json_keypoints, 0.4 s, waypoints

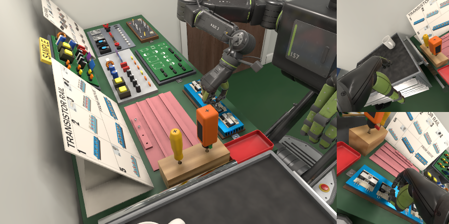R 402 -96 850, 0 0 -100, 100 -10 0, 0, tips 17 36 106, 19 54 108, 6 44 69, -10 41 62, -22 40 56. L 458 289 1124, 0 0 -100, -100 0 0, 96, tips 15 12 123, 21 -106 124, 4 -106 125, -13 -107 122, -28 -104 102. Base. Camera 814 425 1431, -30 -67 -68, -87 49 -10
{"right": {"points": [402.2, -96.7, 970.5, 391.8, -95.5, 850.5, 411.7, -97.4, 850.4], "thumb": [17.3, 35.6, 106.2], "index": [18.8, 54.0, 107.7], "middle": [6.2, 43.8, 69.1], "ring": [-10.1, 40.9, 62.0], "little": [-21.6, 39.8, 56.1]}, "left": {"points": [458.1, 289.1, 1243.7, 399.8, 288.8, 1123.8, 515.8, 288.9, 1123.6], "thumb": [15.0, 12.0, 123.1], "index": [21.1, -105.6, 124.2], "middle": [4.0, -106.2, 125.3], "ring": [-12.6, -106.9, 121.5], "little": [-28.1, -104.4, 102.2]}, "base": [0.0, 0.0, 0.000]}

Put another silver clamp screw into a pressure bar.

{"right": {"points": [400.9, -96.6, 967.8, 390.5, -95.3, 847.8, 410.4, -97.3, 847.8], "thumb": [18.3, 38.6, 105.2], "index": [18.7, 52.1, 106.6], "middle": [6.3, 43.7, 68.5], "ring": [-10.1, 40.9, 61.0], "little": [-20.6, 39.8, 55.1]}, "left": {"points": [458.0, 289.0, 1243.7, 399.8, 288.8, 1123.9, 515.8, 288.9, 1123.6]}, "base": [0.1, -0.2, 0.000]}
